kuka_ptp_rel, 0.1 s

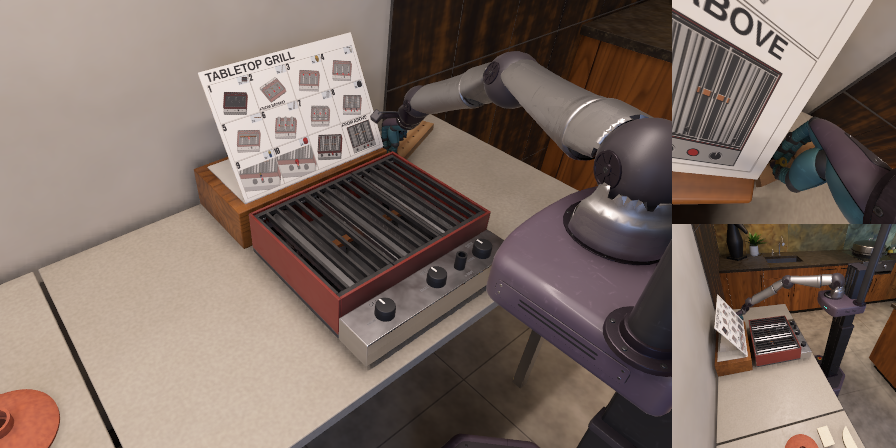R joints 27 96 21 26 -31 22 9, 773 -266 55, 0 0 -100, 94 -35 0, 6, tips 15 34 124, 23 53 125, 6 56 126, -10 42 57, -22 42 51. Torso joints 868. Base. Camera -126 641 833, 61 -48 -64, -62 -79 1

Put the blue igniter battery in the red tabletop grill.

PTP_REL {A1 0.18, A2 -0.84, A3 -0.27, A4 1.10, A5 -0.02, A6 -0.22, A7 0.32}
GRIP(0.0)
SET_thumb({thumb_x -1.0, thumb_y 0.3, thumb_z -0.6})
SET_ring({ring_x 0.1, ring_y 1.5, ring_z -1.0})
